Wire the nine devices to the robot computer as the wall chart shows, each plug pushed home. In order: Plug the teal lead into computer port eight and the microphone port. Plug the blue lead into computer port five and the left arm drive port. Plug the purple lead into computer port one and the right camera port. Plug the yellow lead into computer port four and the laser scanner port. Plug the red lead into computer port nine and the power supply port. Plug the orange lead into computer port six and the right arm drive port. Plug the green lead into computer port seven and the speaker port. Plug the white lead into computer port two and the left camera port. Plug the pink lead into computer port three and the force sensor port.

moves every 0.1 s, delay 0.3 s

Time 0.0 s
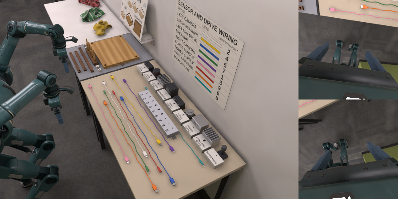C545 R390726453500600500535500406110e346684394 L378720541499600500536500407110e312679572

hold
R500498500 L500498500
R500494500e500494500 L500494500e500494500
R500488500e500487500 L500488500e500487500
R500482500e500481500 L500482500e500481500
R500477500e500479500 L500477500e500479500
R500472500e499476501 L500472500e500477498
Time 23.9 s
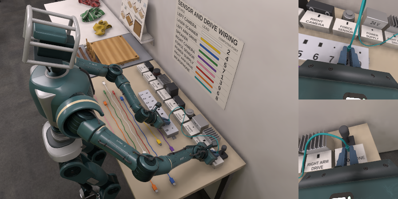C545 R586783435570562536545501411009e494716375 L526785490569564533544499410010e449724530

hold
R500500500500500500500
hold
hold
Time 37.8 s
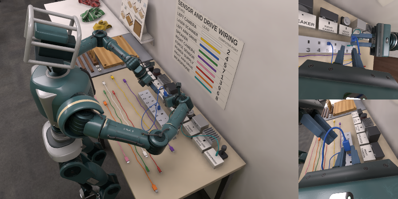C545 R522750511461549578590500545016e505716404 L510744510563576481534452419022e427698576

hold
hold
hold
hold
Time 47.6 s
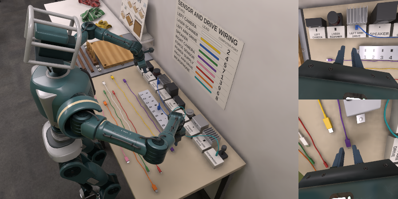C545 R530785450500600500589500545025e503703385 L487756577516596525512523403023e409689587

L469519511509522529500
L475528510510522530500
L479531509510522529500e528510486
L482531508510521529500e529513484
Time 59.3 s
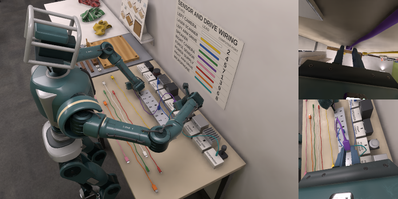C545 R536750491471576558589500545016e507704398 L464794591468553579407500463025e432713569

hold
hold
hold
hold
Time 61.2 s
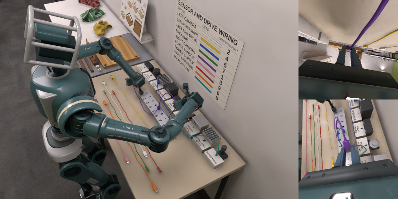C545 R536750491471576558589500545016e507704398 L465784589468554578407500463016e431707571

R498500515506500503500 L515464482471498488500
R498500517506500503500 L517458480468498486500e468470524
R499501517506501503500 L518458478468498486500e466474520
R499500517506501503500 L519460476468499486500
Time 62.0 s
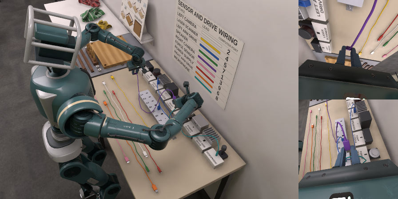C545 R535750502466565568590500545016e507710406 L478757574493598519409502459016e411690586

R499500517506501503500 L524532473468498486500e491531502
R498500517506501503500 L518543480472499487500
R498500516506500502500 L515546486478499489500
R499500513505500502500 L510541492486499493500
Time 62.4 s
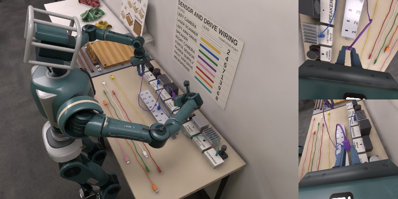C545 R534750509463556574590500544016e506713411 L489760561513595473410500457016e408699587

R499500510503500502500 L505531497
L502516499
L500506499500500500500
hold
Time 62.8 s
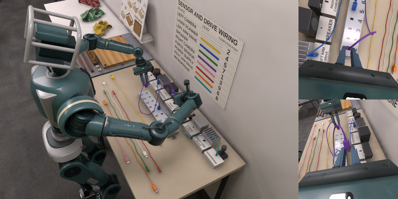C545 R534750515462551577590500544016e505716416 L494775557523585453410500456016e408711585

hold
hold
L500503501
L500506501
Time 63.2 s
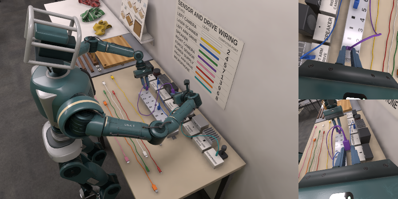C545 R534750515461550578590500544016e505716416 L494777557524585453410500455016e408712585

L500509500499499500500
L500510500
L499510500
L500509500
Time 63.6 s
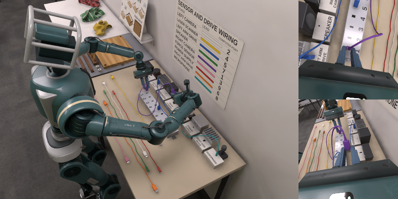C545 R534750515461550578590500544016e505716416 L494780557524585453411500455016e409713584

L501506499
L501506498501500500500
L500508500
L499511503
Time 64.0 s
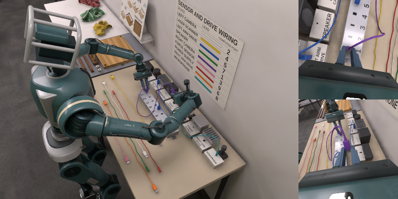C545 R533750515462550578590500544016e505716416 L494782557524585452411500455016e409715584

R501501501 L498515504
L498518504
L499517502
L500514500e505500498
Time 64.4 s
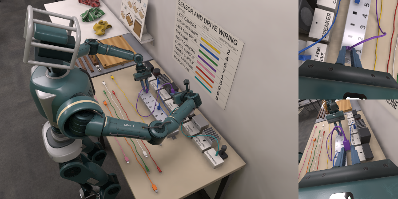C545 R533750515462550578590500544016e505716416 L494784557525584451411501455016e409716583

L500509500
L500505501
L500504501
hold
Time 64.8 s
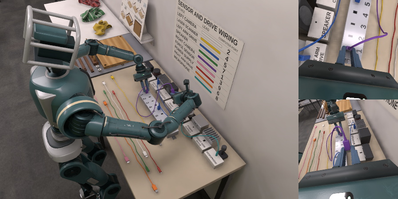C545 R533750515462550578590500544016e505716416 L494784557525584452411501455016e409715583

hold
hold
L500501500500500500500
hold
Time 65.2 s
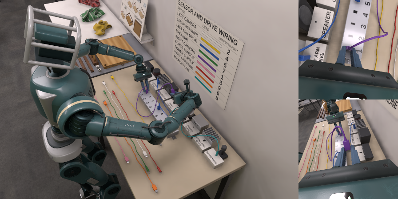C545 R533750515462550578590500544016e505716416 L494784557524585452411500455016e409715583

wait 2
L500501500500500500510
L500501500500500500509
L501500500
hold
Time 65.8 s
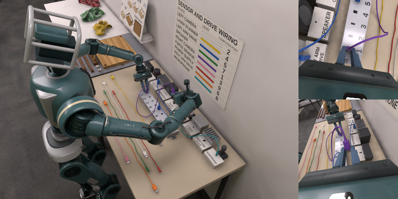C545 R534750515462550578590500544016e505716416 L494784557524584452411500455020e409715583

L500499501
R496500500 L497493505
R492500501 L495483509501500500500
R486500501 L493468514
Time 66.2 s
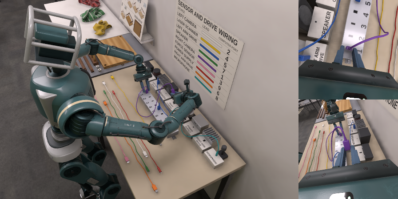C545 R534750515462550578590500544016e505716416 L494784557524584452411500455025e409715583

R482500502 L492456517
R479501502 L494449511498495501500
R479501504 L499449500496489502500e488476509
R482500506 L503459487493480503500
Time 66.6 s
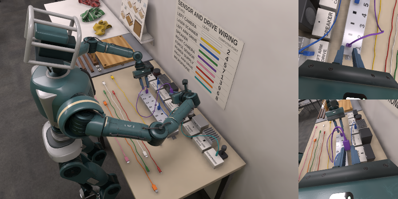C545 R528750516462550578590500544016e505717412 L491773562525585453411501455025e405710587

R483500509 L507472477490471505494
R485500510e500498502 L508483472487466505500
R486501512e500498505 L509487471487464505500
R489499514e500499508 L509489471487464505500
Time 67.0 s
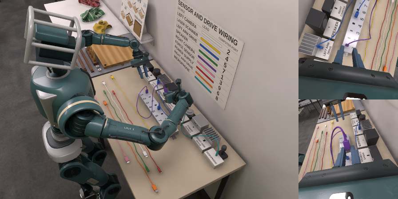C545 R522750518462550578590500544016e505718410 L492757560532582453422495437024e399702590

R490500514e500501510 L509489472487464505500
R493500514e500500510 L508489474487465505500
R494500513e500500510 L507489475488467505500
R493500513e500500510 L506490475488468505500e511499497
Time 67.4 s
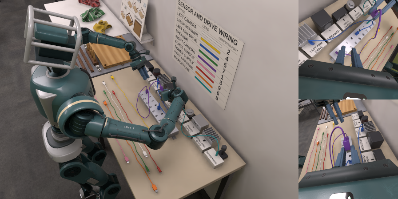C545 R516750524461550578590500544016e505718413 L496751547551577460469474409019e397699590

R494500513e499500510 L507490474488467504500e515512495
R494500513e499500510 L506491477489469504500e517519493
R495501510e499500508 L506491481491474503500e519514494
R496501507 L504494487493481502500
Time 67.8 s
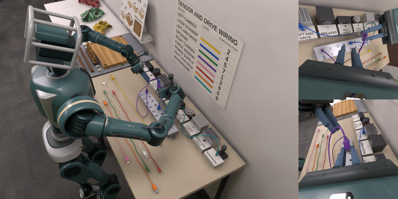C545 R513750529461550578590500545016e505718417 L498747537560575472508459409019e401699589

L502497493
hold
L500500500500500500500
hold
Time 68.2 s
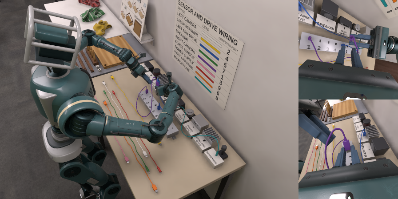C545 R511750532461550578590500544016e504718420 L500744530564575483538450422019e407702587

R500500500
hold
L502500500
L506501502
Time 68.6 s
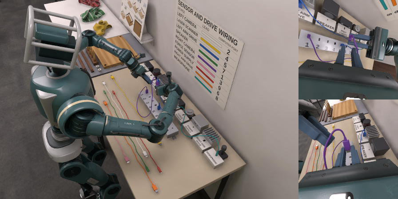C545 R511750532461550578590500544016e504718420 L500744530564575483539450422019e407702587

L511502504500500501500
L515503506499499501500
L518503506
L516505504
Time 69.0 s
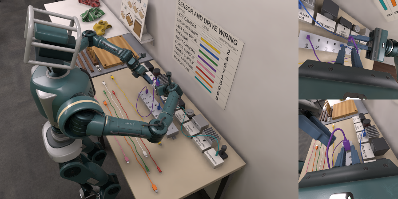C545 R511750532461550578590500544016e504718420 L502744531564575483539450422019e409703586

L512506502
L507506500
L504504500
hold
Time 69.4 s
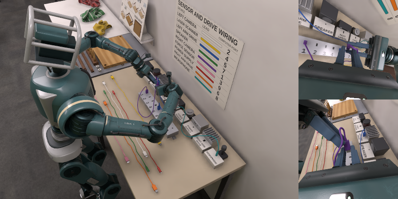C545 R511750532461550578590500544016e504718420 L509746532563575483539450423019e412704585

L501501500
L500501500500500500481
hold
hold
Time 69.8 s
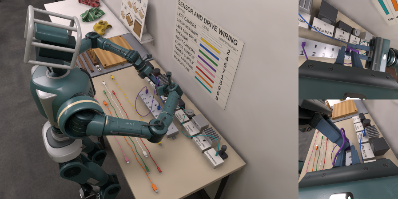C545 R511750532461550578590500544016e504718420 L510747532564575483539450423019e413704584

hold
hold
hold
hold
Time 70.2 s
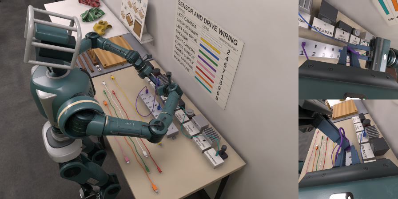C545 R511750532461549578590500544016e504718420 L510747532564575483539449423009e413704584

R500500500500499500510
R500500500500499500509
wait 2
R501498498 L500498500
R504495491 L499495502
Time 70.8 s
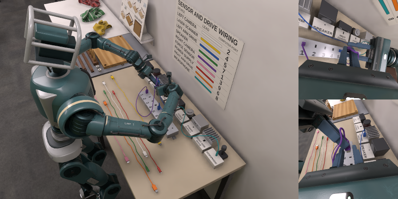C545 R511750532461549578589500545025e504718420 L510747532564575483539450423009e413704584

R507492478498500498500 L502493503502500501500
R508494461493499495500 L511495503505500503500
R506499445487498492500e506476459 L523500499509500505500
R502509433481496489500e503471455 L533508494513500506500e543490475
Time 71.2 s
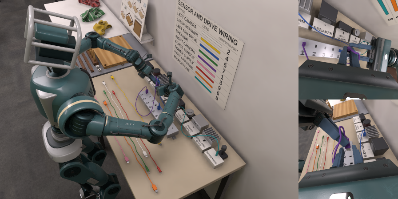C545 R513748526462552577589499545025e505717416 L510745533563576485540451422009e413704584

R498516426477495486500e500469455 L538516492516500507500
R496520423475495485500e496472458 L538522492518500508500
R496523426475495485500e494477465 L532528494517501508500
R497532432474495485500 L524536496517501507500
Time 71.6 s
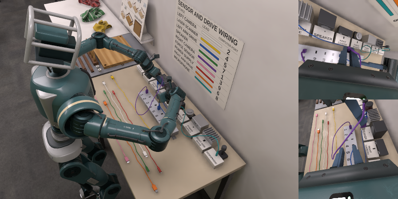C545 R514751503468573561587498549025e506706398 L522749531556583497543468416009e429700575

R498544441473495485500 L517542498515500506500
R500556453474495485500 L512543499511500505500
R501559463476495486500 L510539501507500504500
R500549473481496488500e505507518 L506531502
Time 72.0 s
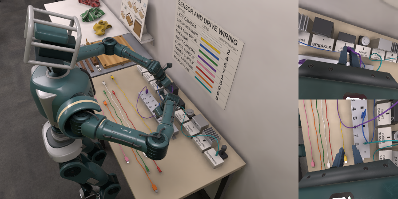C545 R512764475483594529583498555025e504700387 L533762530547587517544493411009e443703558

R501532483487497492500e504505515 L503520501501500500500
R501515491493499496500 L501509500
hold
hold
